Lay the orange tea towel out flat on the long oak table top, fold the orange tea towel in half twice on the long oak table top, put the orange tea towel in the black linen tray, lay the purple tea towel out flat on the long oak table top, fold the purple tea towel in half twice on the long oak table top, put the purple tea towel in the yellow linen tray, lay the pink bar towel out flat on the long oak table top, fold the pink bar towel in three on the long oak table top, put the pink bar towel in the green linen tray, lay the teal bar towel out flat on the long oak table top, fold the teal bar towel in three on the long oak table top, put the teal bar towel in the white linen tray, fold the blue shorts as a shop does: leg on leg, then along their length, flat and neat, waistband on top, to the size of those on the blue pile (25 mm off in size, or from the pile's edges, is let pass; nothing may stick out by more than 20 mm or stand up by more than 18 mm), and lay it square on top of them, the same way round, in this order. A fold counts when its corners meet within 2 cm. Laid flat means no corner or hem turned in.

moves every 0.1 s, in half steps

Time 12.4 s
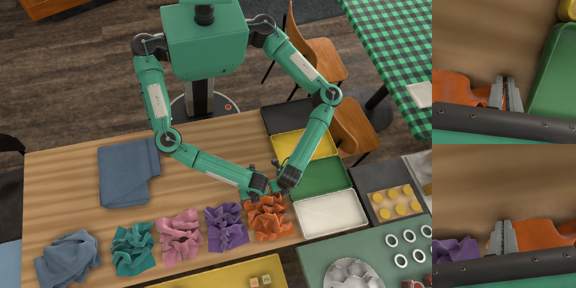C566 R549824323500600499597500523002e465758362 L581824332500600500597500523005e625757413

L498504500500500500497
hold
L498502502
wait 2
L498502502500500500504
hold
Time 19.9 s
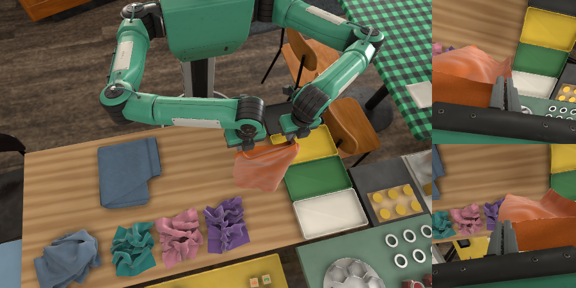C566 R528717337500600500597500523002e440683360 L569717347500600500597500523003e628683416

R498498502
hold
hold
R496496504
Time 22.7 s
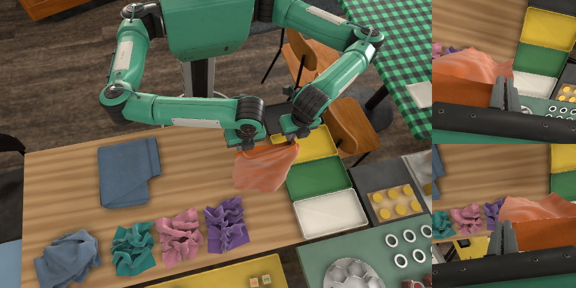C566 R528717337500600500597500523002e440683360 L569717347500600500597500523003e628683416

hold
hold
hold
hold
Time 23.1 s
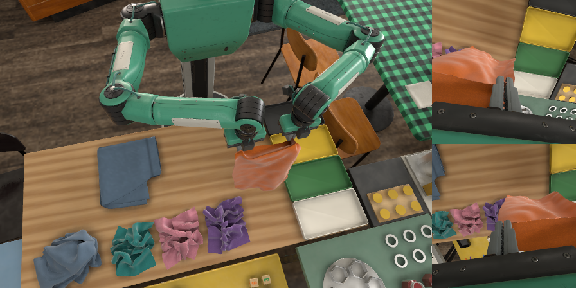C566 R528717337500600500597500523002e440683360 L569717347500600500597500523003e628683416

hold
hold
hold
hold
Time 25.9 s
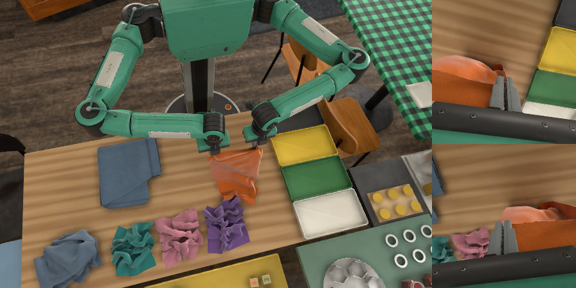C566 R506763353500600500597500523002e414706360 L547762362500600500597500524003e626703411

R489554553 L489554551
R487554551 L489554551
R487554549 L489552551
R489554547 L489554551
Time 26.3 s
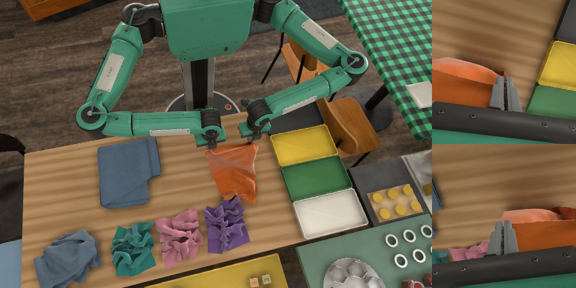C566 R504775364501600500597500523002e411712361 L545774373500600500597500524003e628709414

R487556549 L485556551
R485556549 L485556549
R485556549 L485554551
R487552547 L487550551
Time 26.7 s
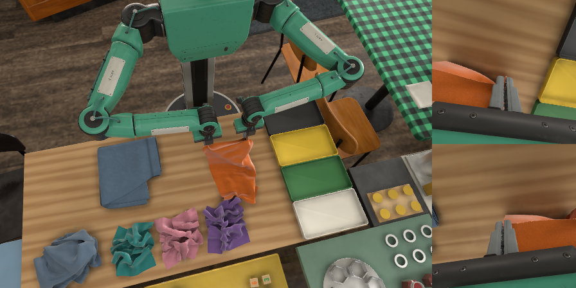C566 R501787374500600500597500523002e410720363 L542786384500600500597500524003e628716415

R490548545 L489548549
R490544545 L492544543
R490540543 L492540541
R490540543 L490540543e496522504
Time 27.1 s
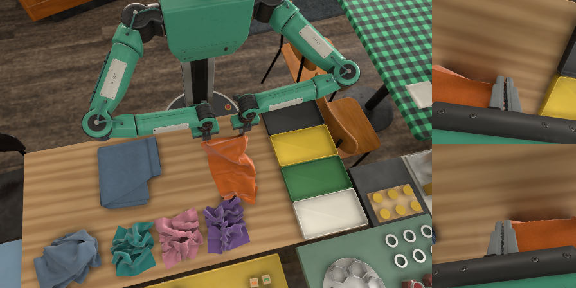C566 R499797383500600500597500523002e409726364 L540796393500600500597500524003e628723416

R490540543 L490538543
R490540543 L490538543
R490540543 L490540545
R492538541 L490540543
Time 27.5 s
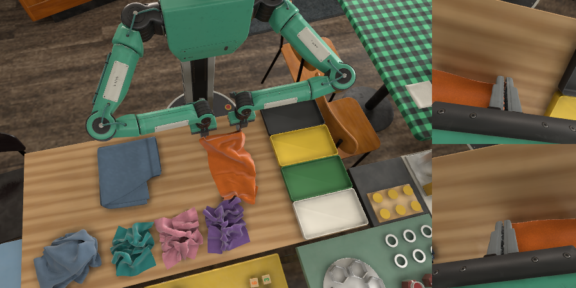C566 R497806392500600500597500523002e409732366 L538805402500600500597500524003e627728417

R492538541 L490542543
R490536541 L492540541
R490532537 L492534537
R489530535 L493528533
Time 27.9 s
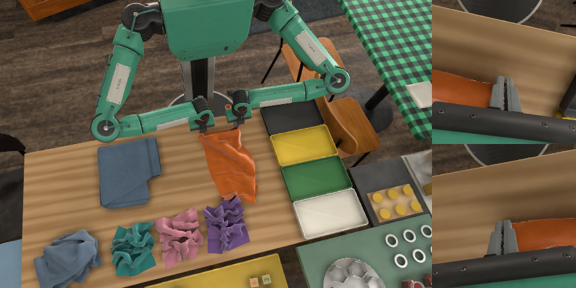C566 R495814400500600500597500523002e410739368 L536813410500600500597500524003e626735418

R491528533 L493528533
R491526533 L491526533
R493526533 L491526533
R493524531 L493526531
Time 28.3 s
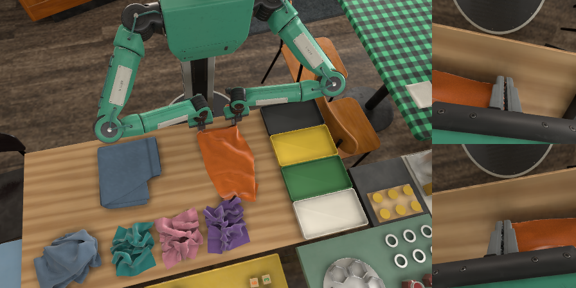C566 R494820407500600500597500523002e410744370 L535819417500600500597500524003e624741420

R496514520 L496516520
R499504508 L497504508
hold
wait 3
L502500502
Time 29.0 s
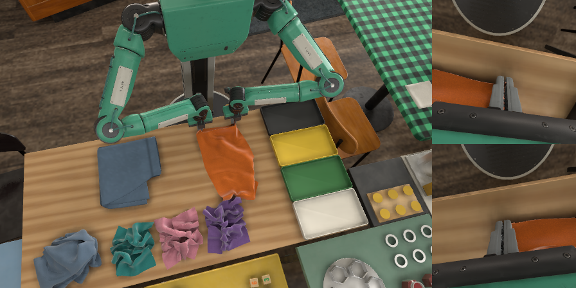C566 R493821408500600500597500523002e411746371 L534821418500600500597500524003e624743420

R502500500
L502500502
R502500500
hold
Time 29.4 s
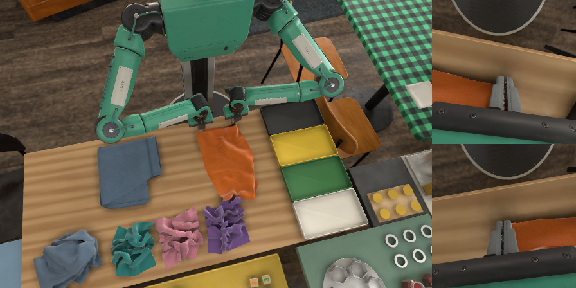C566 R494821408500600500597500523002e411746371 L534821418500600500597500524003e624743421

hold
hold
R495502512498498500500 L499502510
R492508521 L498506520
R491510527 L496508524
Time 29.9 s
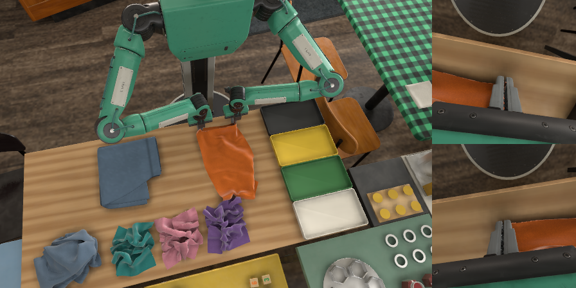C566 R493822410501600499597500524002e411747371 L534822420500600500597500523003e624744421

R493508527 L496508524
R493508525 L498508524
R492508521 L500508524
R493504513 L500504516
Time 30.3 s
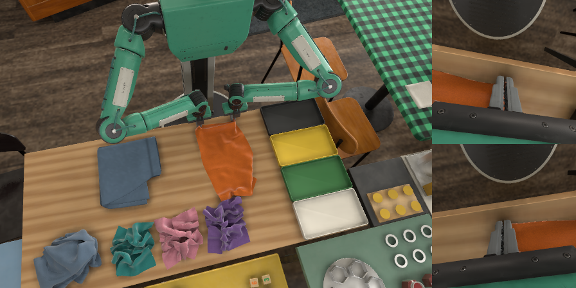C566 R492824415501600499597500524002e411750373 L534823425500600500597500523003e624746422

R495502508
hold
hold
R490500499500500502532 L508500503500500500531
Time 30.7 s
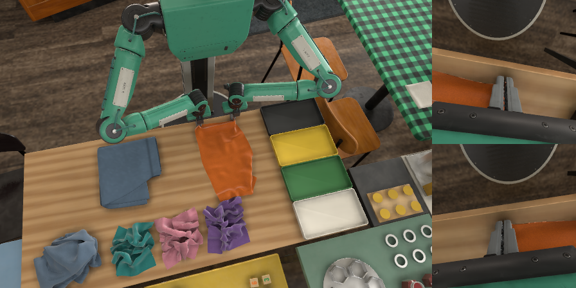C566 R492824416501600499597499524002e411750373 L534824425500600500597500523003e624746423

R482500498 L516500504
R480500498 L518500504
R482500496 L516498504
L510498503
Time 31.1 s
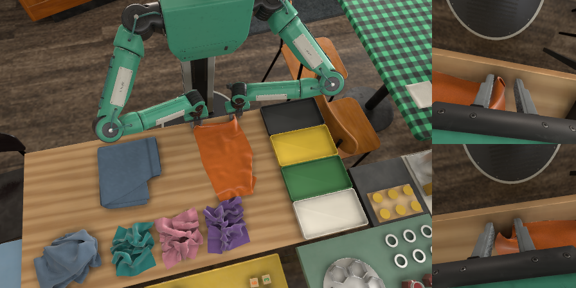C566 R488825415500600499597500524034e408749374 L537824426500600500597500523034e627745425

R496500500
hold
hold
hold
R496476500 L504476502
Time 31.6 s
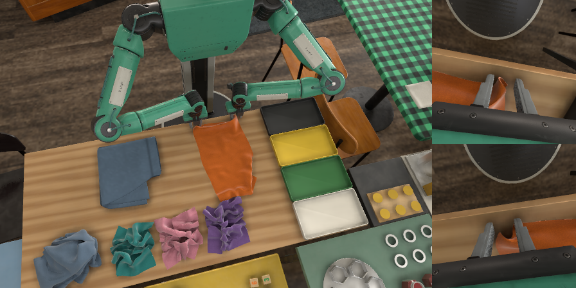C566 R487825415500600499597500524034e407749374 L537824426500600500597500523034e627745425

R494454497 L510452501
R494444497 L512442501
R494444495 L510444499
R498432482 L512434483
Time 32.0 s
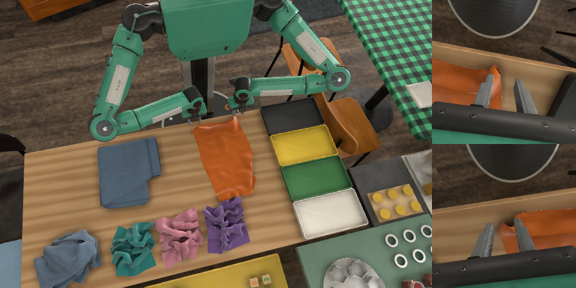C566 R486814413500600499597500524034e405743372 L540813426500600500597500523034e630739425

R499418466 L515422465e517436488
R500412458 L516414459
R500412458e486430483 L516414457
R502412460 L518414462
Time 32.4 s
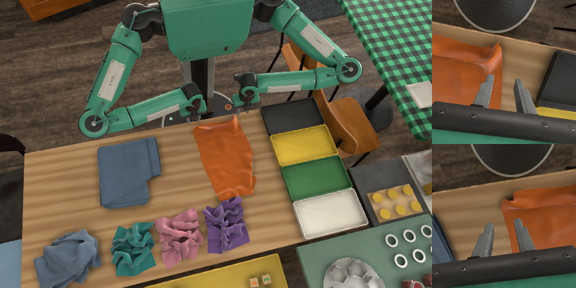C566 R486796405500600499597500524034e402730368 L543795417500600500597500523034e634725423

R504414460 L518414464
R504416460 L518414462
R504414456 L518414460
R504414456 L516414459
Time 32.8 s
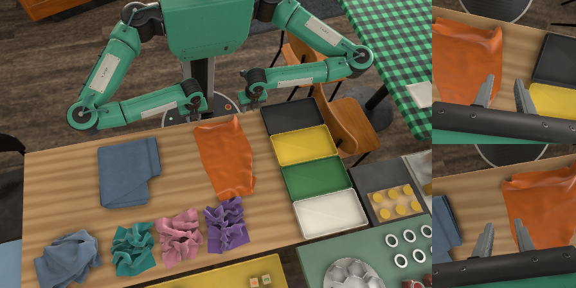C566 R487777396500600499597500524034e400717366 L547777409500600500597500523034e638712425

R502412456 L516412459
R502414456 L516412459
R504422460 L516420463
R502452476 L510450477
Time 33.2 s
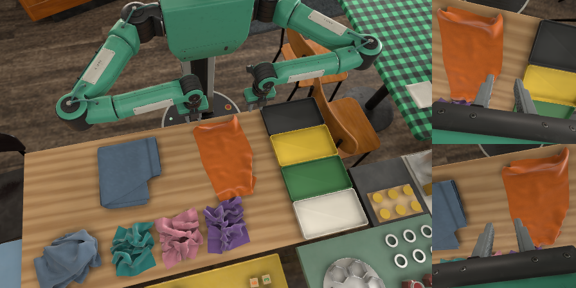C566 R488759386500600499597500524034e398706366 L551758400500600500597500523034e640701426

L505482492
R500498500 L500498500e496492498
hold
hold
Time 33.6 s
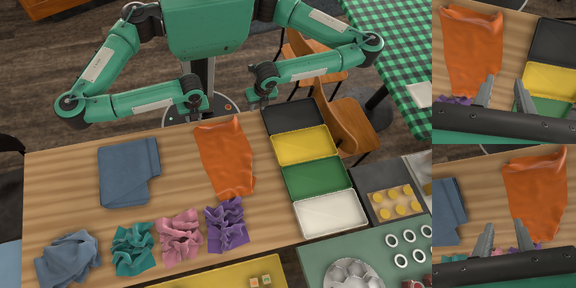C566 R488757385500600499597500524034e398705366 L551756398500600500597500523034e640699426

hold
hold
R497506506500516500506 L495504491500500500506
R497514510500532500500e498504500 L488510479
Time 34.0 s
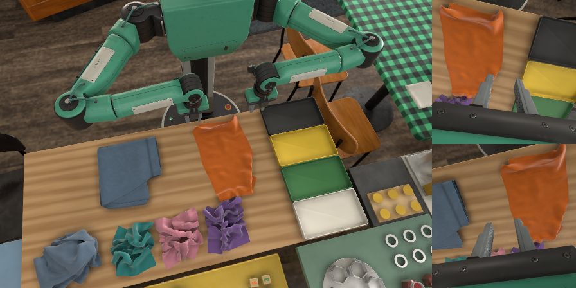C566 R488758386500600499599500516040e397705366 L551757397500600500597500523040e639699426

R495516512500540500500 L487512473
R495514512500540500500 L487512473
R495512512500538500500 L486510475
R497514512500538500500 L486510479
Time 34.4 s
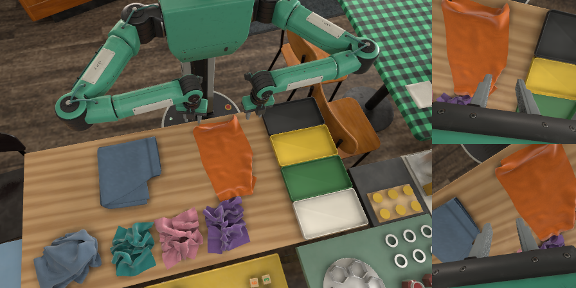C566 R487762387499600499599500487040e397707366 L548760391500600501597500523040e636702421

R497514512500538500500 L486508477
R499514512500538500500 L486510475
R497514512500538498500 L486510475
R497514512500538498500 L486510475
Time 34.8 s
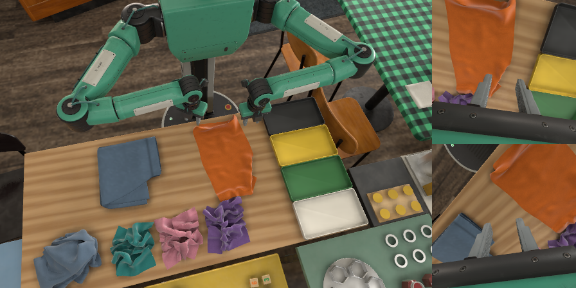C566 R487765389500600500591500459040e397710366 L545762385500600501597500523040e632703418

R497514512500538500500 L486508475
R497512512500538500500 L486508475
R497514512500538500500e500506502 L486510475
R497514512500538500500 L487512473
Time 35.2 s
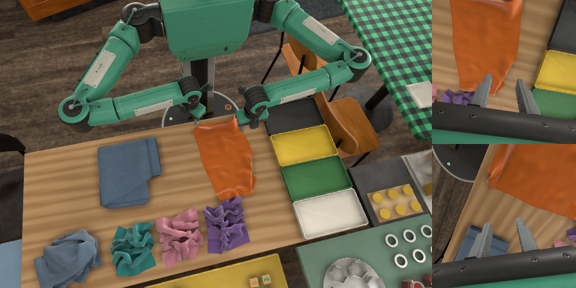C566 R486768391500600500576500435040e397712367 L542765379500600501597500523040e628704414

R499514512500538500500 L487510473
R497514510500538500500 L486510475
R497512510500538500500 L487510473
R497510512500536500500 L487510473
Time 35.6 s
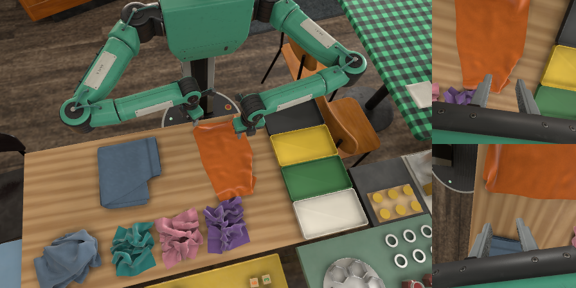C566 R485772393500600500555500416040e397715367 L539767372500600501597500523040e624706410

R497512512500538500500 L488510475
R497514512500538500500 L488510477498502500500
R497514512500538500500 L488510475
R499512512500538500500 L489510473
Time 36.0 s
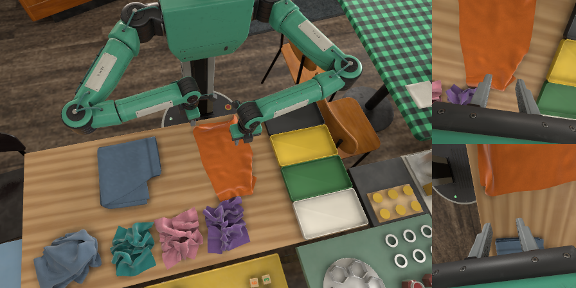C566 R485775395500600500529500404040e397718368 L536770367500600500597500523040e620707407

R499514512500538500500 L487512471
R499516514500536500500 L485514466
R499516514498536500500e502512500 L485516464
R500516516498538500500 L485516464e472506481
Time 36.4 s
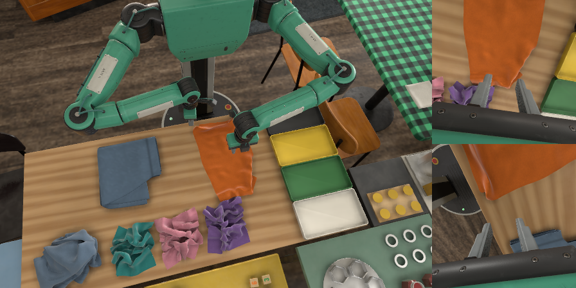C566 R484778398500600500501500400040e397722368 L533774359500600500597500523040e615709404

R500514516500538500500 L485518464
R500514516500538500500 L485516464
R498514516500538500500 L483518464
R498516516500536500500 L483518464
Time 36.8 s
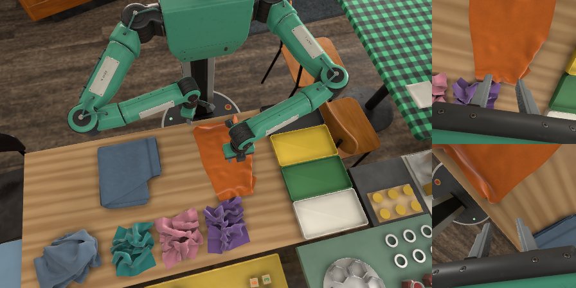C566 R484782401500600500473500404040e398726368 L530778351500600500597500522040e609711400

R498516516500536500500 L485518464
R498516516500538500500 L485518464
R501516514500538500500 L485516464
R501516514500536500500 L485516464
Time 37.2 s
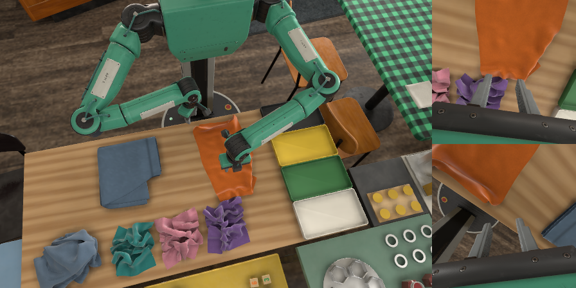C566 R484786403500600500447500415040e398731370 L526782342500600500597500523040e602713396

R500516516500536500500 L485516464
R500514516500538500500 L485516464
R500514516500538500500e501518506 L483516464
R501514514498538500500e501516506 L486516462
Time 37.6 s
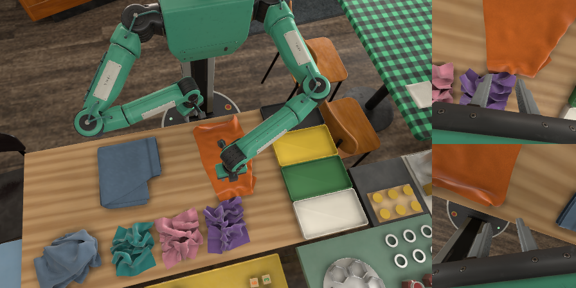C566 R484789406500600500426500433040e398736371 L523786334500600500597500523040e595716394

R501516514500536500500 L485516464
R501516514500536500500 L485516464
R499516514500538500500 L485518464
R501516514500538500500 L485518464
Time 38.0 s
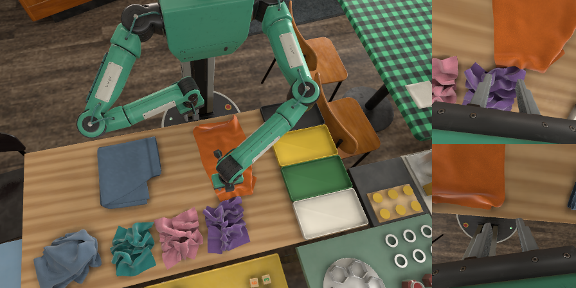C566 R484793409500600501410501457040e398741374 L520790326500600500597500523040e586718391

R500516516500538500500 L485518464
R500514516500534500500 L487514467
R499508510500520502500 L492508481
R502502504500508502500
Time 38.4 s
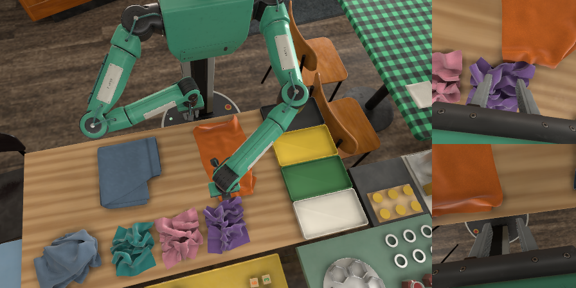C566 R483796411500600501403500475040e398746376 L517793320500600500597500522040e577720389

hold
R502498504
hold
hold
